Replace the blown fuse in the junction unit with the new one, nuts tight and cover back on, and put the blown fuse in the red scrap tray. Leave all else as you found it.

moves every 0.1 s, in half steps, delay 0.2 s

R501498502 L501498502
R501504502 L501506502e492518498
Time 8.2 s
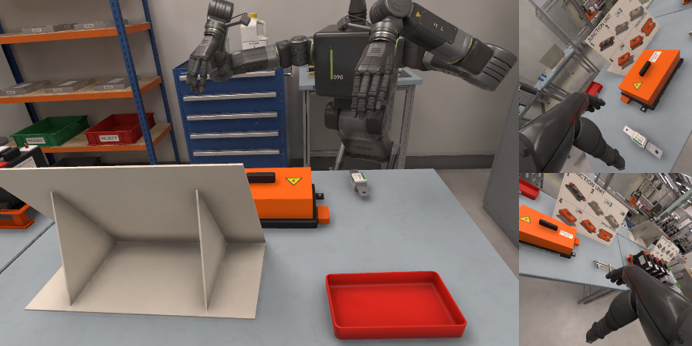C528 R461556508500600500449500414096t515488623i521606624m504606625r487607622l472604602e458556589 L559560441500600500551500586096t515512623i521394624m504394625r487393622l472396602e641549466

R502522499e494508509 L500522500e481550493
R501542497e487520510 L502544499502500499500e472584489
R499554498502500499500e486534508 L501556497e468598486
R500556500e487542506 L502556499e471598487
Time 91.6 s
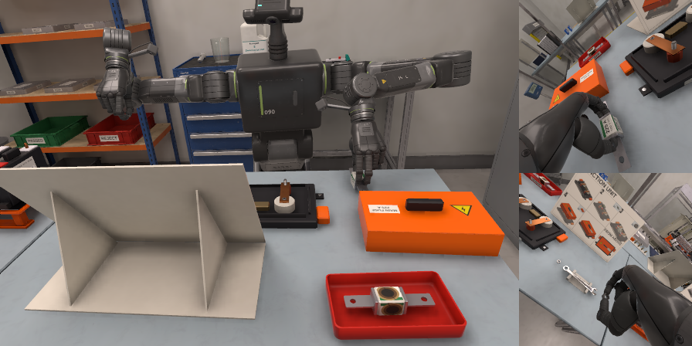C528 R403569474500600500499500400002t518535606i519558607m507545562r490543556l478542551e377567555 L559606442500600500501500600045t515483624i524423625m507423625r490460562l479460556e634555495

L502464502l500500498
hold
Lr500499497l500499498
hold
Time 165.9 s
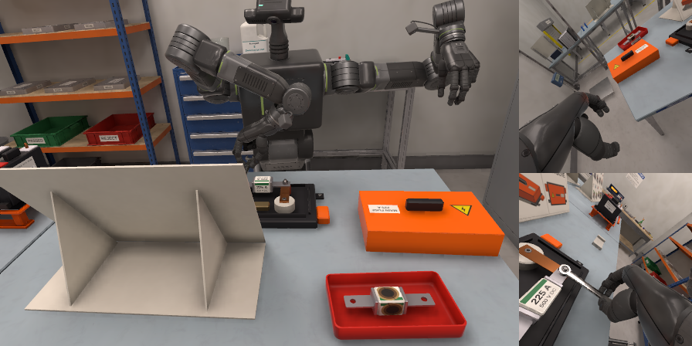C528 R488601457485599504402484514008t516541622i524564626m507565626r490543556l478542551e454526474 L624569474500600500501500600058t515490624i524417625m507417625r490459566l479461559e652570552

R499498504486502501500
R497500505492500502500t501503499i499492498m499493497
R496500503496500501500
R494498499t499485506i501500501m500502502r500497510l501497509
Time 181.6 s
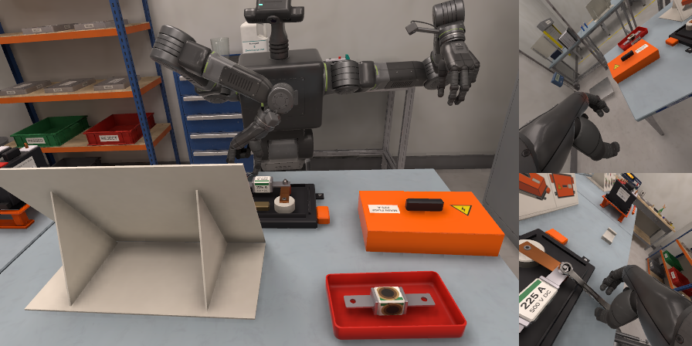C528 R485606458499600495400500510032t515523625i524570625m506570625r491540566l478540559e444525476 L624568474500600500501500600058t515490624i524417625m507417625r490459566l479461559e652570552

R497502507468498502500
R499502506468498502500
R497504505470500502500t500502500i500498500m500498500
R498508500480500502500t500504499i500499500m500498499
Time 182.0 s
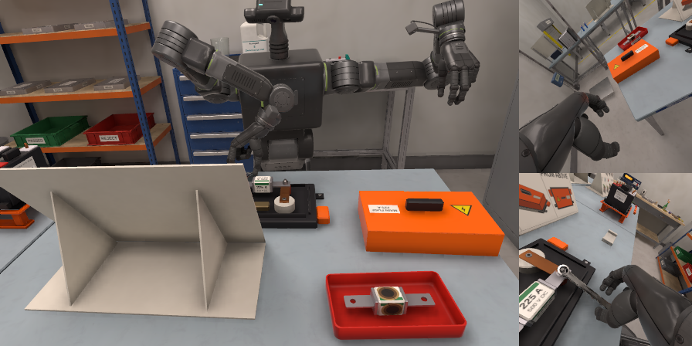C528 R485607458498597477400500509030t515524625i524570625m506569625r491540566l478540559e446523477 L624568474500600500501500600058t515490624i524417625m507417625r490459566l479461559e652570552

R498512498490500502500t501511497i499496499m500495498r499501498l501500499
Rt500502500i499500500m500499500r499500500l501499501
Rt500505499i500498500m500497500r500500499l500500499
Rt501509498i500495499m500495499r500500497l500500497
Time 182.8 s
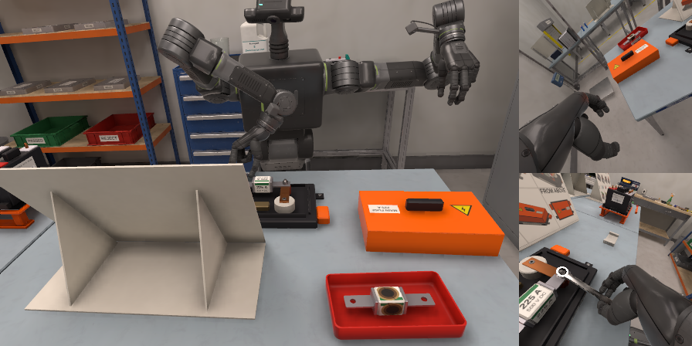C528 R485609457497593463400500508014t516535623i524564625m506563624r490540564l479539557e450522477 L624568474500600500501500600058t515490624i524417625m507417625r490459566l479461559e652570552

Rm500502501
Rt500499500
hold
Rt500504500i500497500m500496500
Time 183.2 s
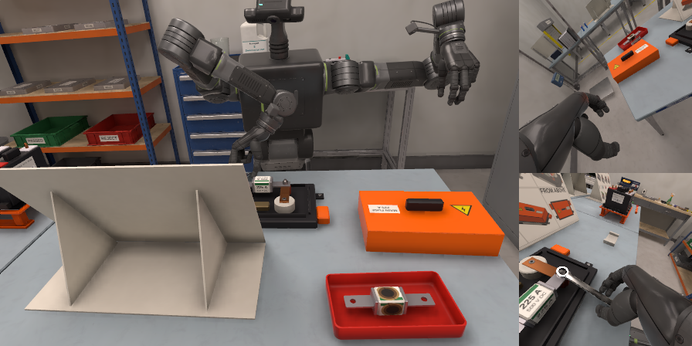C528 R485609457497593463400500508022t515528624i523565626m506566626r490540566l478539559e450522477 L624568474500600500501500600058t515490624i524417625m507417625r490459566l479461559e652570552

Rt500505500i500495500m500494500
Rt500505500i500494500m500494500
Rt500502499i500498499m500498499
Rt501506498i500497499m500497498r500501498l501500498
Rr500500497
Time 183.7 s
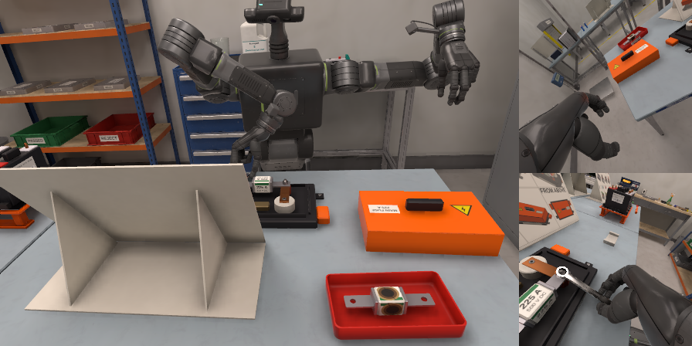C528 R485609457497593463400500508013t515533625i524560626m506560626r490540566l478539559e450522477 L624568474500600500501500600058t515490624i524417625m507417625r490459566l479461559e652570552

Rr500500497l501500497
Rr500500497
Rr500500497l500500498
Rl500501498
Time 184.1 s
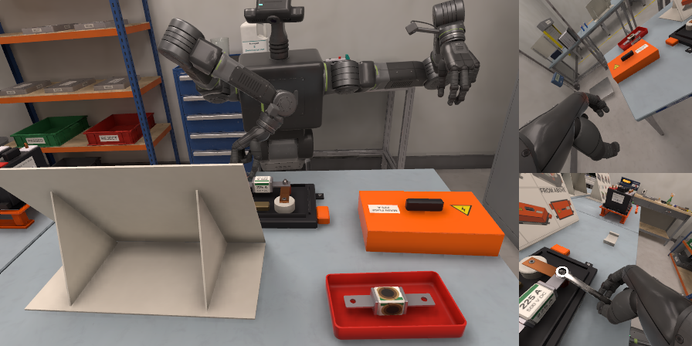C528 R485609457497593463400500508011t515534624i524560625m506560625r490540562l479539556e450522477 L624568474500600500501500600058t515490624i524417625m507417625r490459566l479461559e652570552

hold
Rr500501499l500501499
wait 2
Rt500510497i499495498m500495498r500501499
Rt501517495i498492497m499492497l500500499
Rt502520493i498490496m499491496r500501498l500500498
Ri499494498m500494497r499501498l500501498
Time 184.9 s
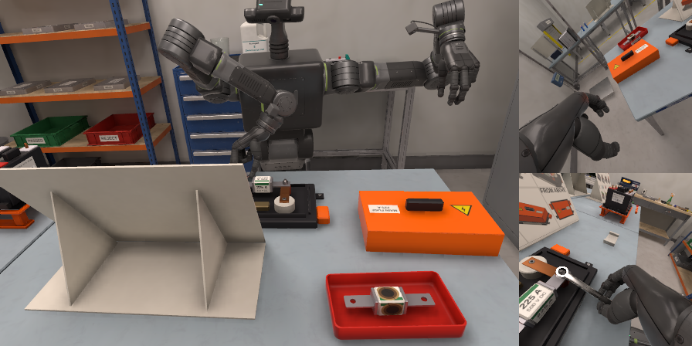C528 R485609457497593463400500508010t515534624i524559625m506560625r490541560l478541554e450522477 L624568474500600500501500600058t515490624i524417625m507417625r490459566l479461559e652570552

R498496502t501508497m500496499r499501498l500501498
R498494502t501505498m500497499r500501498
R498492502t501504499i500497500m500497500
R496490503t500501500i500498500m500499500
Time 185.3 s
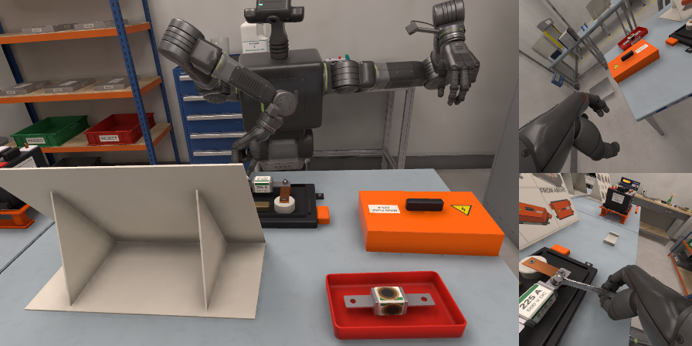C528 R485609457497593463400500508000t516547620i523554623m506554622r490542557l478542552e450522477 L624568474500600500501500600058t515490624i524417625m507417625r490459566l479461559e652570552

R496486503t500499501i500499501m500500501
R499484504t500498501
R499480506t500497501i500500501m500501501r500500501l501500501e502486510
R499478506t500497501r500499502l501499502e500482512
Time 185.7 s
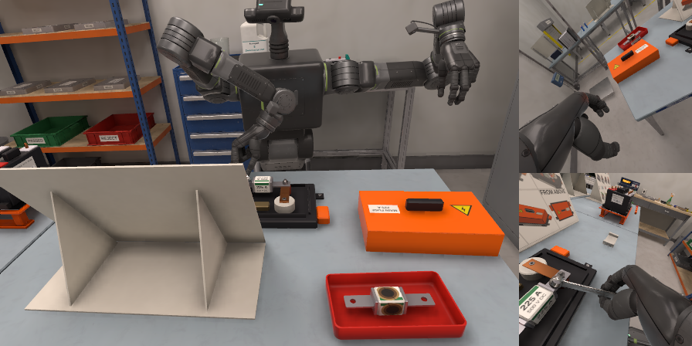C528 R484607457497593463400500508000t516545622i523554624m506553623r490543556l478542551e449521477 L624568474500600500501500600058t515490624i524417625m507417625r490459566l479461559e652570552

Rr500499503l501499503
R498492502t500498501i500500499r500499503l500499503
Rr500499503l500499503
Rt500499501i500501500r500499503
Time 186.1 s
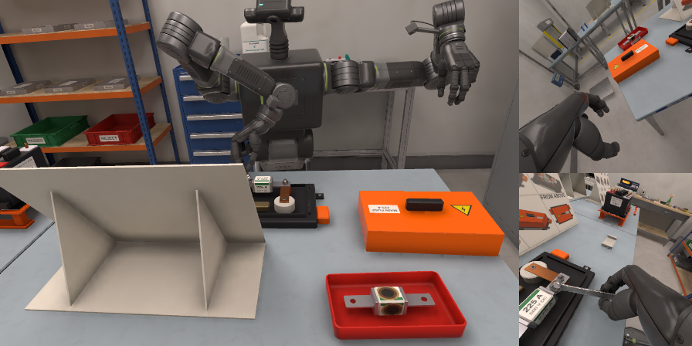C528 R485604458497593463400500508000t515541623i523555626m506554624r490542558l479541553e449519479 L624568474500600500501500600058t515490624i524417625m507417625r490459566l479461559e652570552

Rt500499500m500501500r500499503l501499502
Rt500497500i500502500m500503500
R498500500r500500502l500500502
R498500498t501500500i500499500m500499500
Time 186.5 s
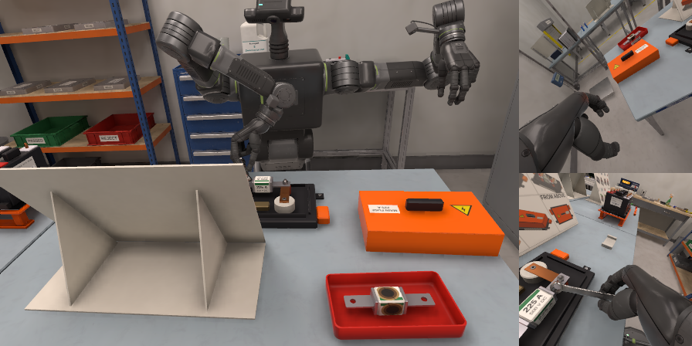C528 R485604458497593463400500508001t515539624i523556625m506555625r490541562l479540556e449519479 L624568474500600500501500600058t515490624i524417625m507417625r490459566l479461559e652570552

R497502496t500502500
R497502495t501500500i500501500m500501500
R497506495t500498500r500500502l500500501
R497506495
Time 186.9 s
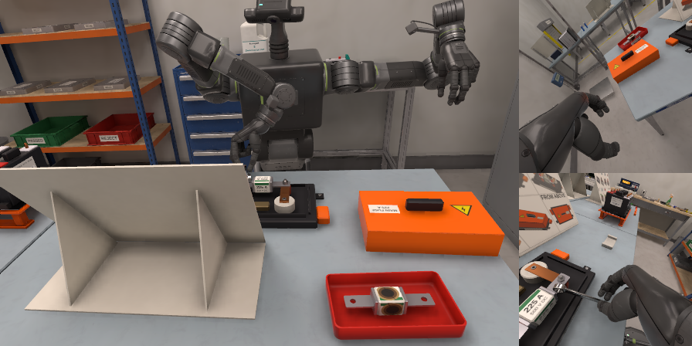C528 R485604458497593463400500508003t515537624i523556625m506556625r490541564l479540558e449519479 L624568474500600500501500600058t515490624i524417625m507417625r490459566l479461559e652570552

R497504496
hold
hold
R498498500502490500500t500497500i500504500m500503500
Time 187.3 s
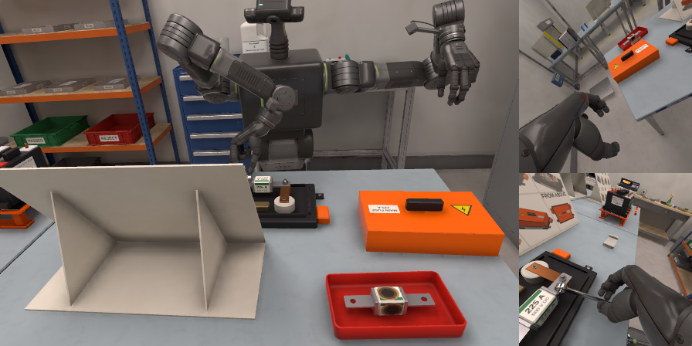C528 R484605457497593463400500508007t515536624i523558625m506558625r490540566l478540559e449520478 L624568474500600500501500600058t515490624i524417625m507417625r490459566l479461559e652570552

R498500500504478499500
R496500501506470499500
R496502501506470501500
R498504498504478501500
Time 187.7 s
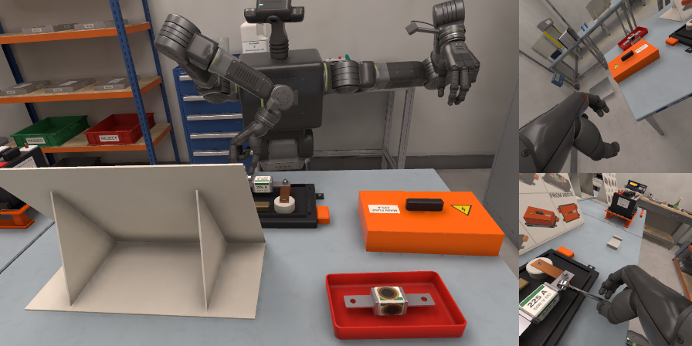C528 R484606456500594465400500499013t515533624i523561625m506561625r490540566l478540559e447520479 L624569474500600500501500600058t515490624i524417625m507417625r490459566l479461559e652570552

R500506498502484500500
hold
hold
hold
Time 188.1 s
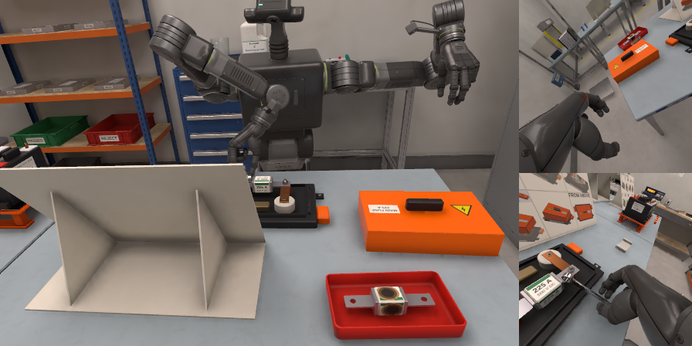C528 R485607456505595468401500485014t515533624i523561625m506561625r490540566l478540559e444520479 L624568474500600500501500600058t515490624i524417625m507417625r490459566l479461559e652570552

Rt500502500i500499500m500498500
Rt500504500i500496500m500496500
hold
Rt500503500i500496500m500496500
Rt500503500i500496500m500496500
Rt500503500i500496500m500496500
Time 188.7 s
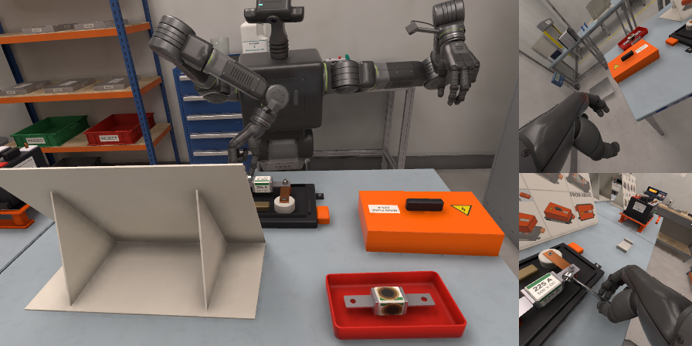C528 R485607456505595468401500485007t515536624i523558625m506558625r490540566l478540559e444520479 L624568474500600500501500600058t515490624i524417625m507417625r490459566l479461559e652570552

Rt500503500i500496500m500496500
Rt500499500i500495500m500501500
Rt501507498i500498499m500497498r500500499
Rt502516494i499495497m499494496r500500497l501500498
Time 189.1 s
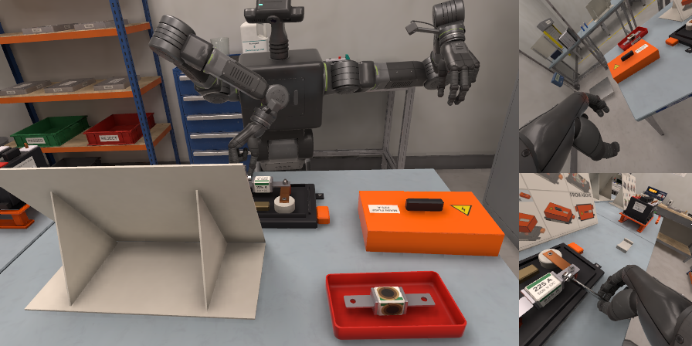C528 R485607456505595468401500485002t515537624i524555625m506554626r490540566l478540559e444520479 L624568474500600500501500600058t515490624i524417625m507417625r490459566l479461559e652570552

Rt502523491i498492496m499491495
Rt502520492r500500497l501500497
Ri497490496m500491496r500500497
R498496500l500500498
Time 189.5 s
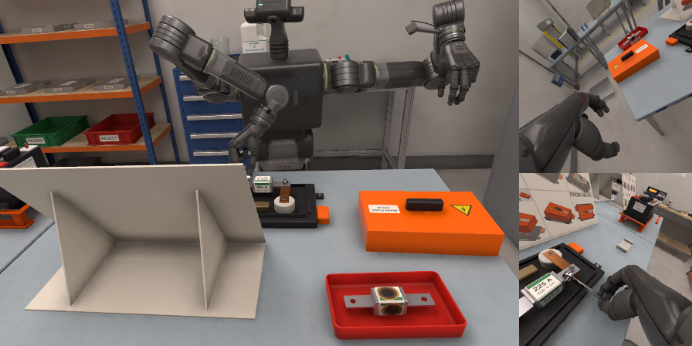C528 R485607456505595468401500485000t515539624i524554625m506554624r491540564l479540557e444520479 L624568474500600500501500600058t515490624i524417625m507417625r490459566l479461559e652570552

R498492500r499500497l500500498
R498486500
R498482502r500501497l500501498
R498476502
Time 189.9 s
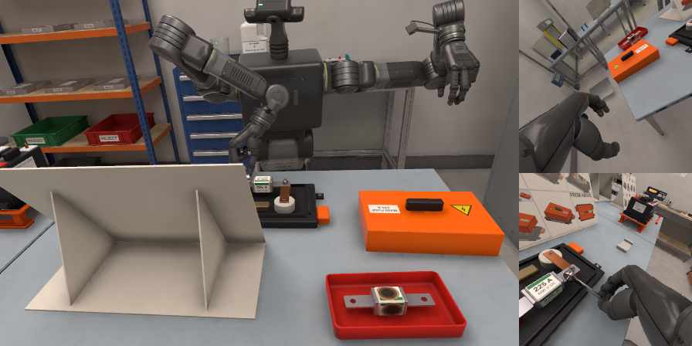C528 R485606456505595468401500485000t515540624i523554625m507554625r490540560l479540555e444520479 L624568474500600500501500600058t515490624i524417625m507417625r490459566l479461559e652570552

R498472502
R498480500r500501498l500501498
R498490500
hold
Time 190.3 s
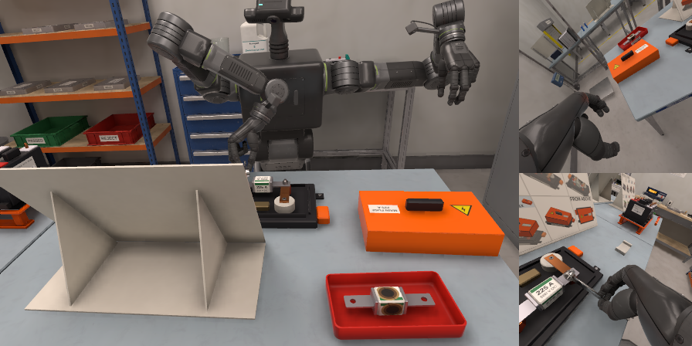C528 R485602456505595468401500485000t515540624i523554625m507554625r490541558l479541553e442518481 L624568474500600500501500600058t515490624i524417625m507417625r490459566l479461559e652570552

Rr499501499
hold
R498482500
R496454501
R486438501502494500500
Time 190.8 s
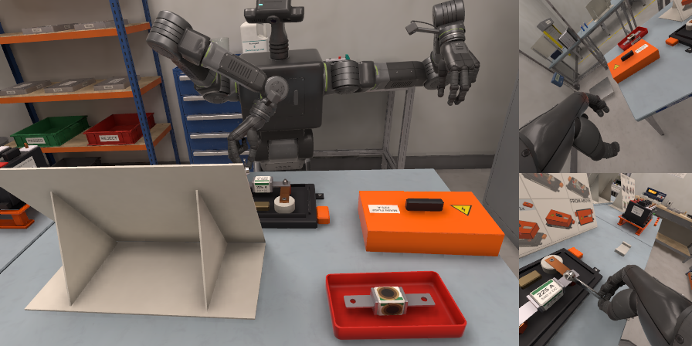C528 R485601456505595468401500485000t515540624i523554625m507554625r490542556l478542551e442517481 L624568474500600500501500600058t515490624i524417625m507417625r490459566l479461559e652570552

R467444498508484498500e438480539
R448464496514474497500e414496540
R435482492516468497500e398512541
R431494491518464496500e394526541
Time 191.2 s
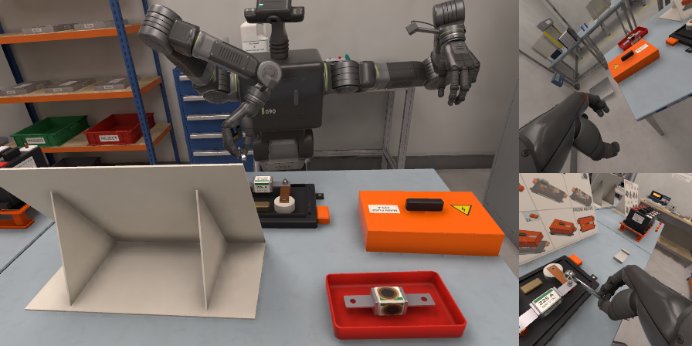C528 R481591456508596471402501478000t515540624i523554625m507553625r490542556l478542551e435514487 L624569475499600500501500600058t515490624i524417625m507417625r490459566l479461559e652570552

R431500491518464496500e394536543
R433498493518464496500e401540548
R431498493518464496500e407544553
R431498493517464495500e415548556
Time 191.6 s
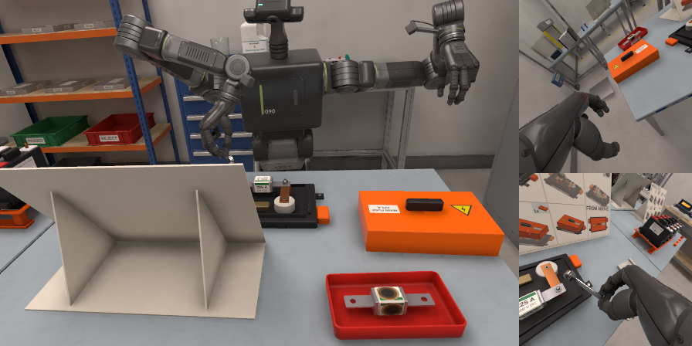C528 R468590455516598486410508456000t515540624i523554625m507553625r490542556l478542551e415518495 L624568474500600500501500600058t515490624i524417625m507417625r490459566l479461559e652570552

R431498491518466496500e423550554
R431498491518464496500e437550551
R431500491518464496500e443550550
R433500493518464496500e452546546
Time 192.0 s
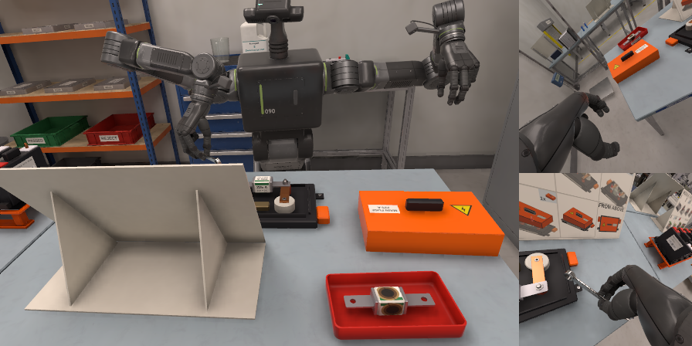C528 R456590454520598502423517438000t515540624i523554625m507553625r490542556l478542551e398527506 L624568475500600500501500600058t515490624i524417625m507417625r490459566l479461559e652570553

R433500493518464496500e461542540
R433498491518464496500
R433498491518464496500
R433500493518464496500
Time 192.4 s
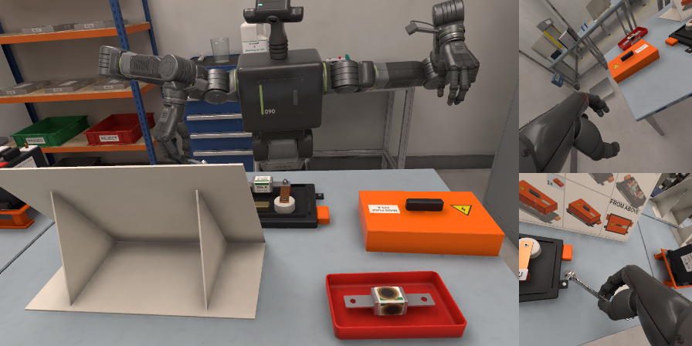C528 R443590453520596519441528424000t515540624i523554625m507553625r490542556l478542551e388537515 L624568475500600500501500600058t515490624i524417625m507417625r490459566l479461559e652570552

R435500492518464496500
R435500491518462496500
R435500492518462496500
R435500492518464496500
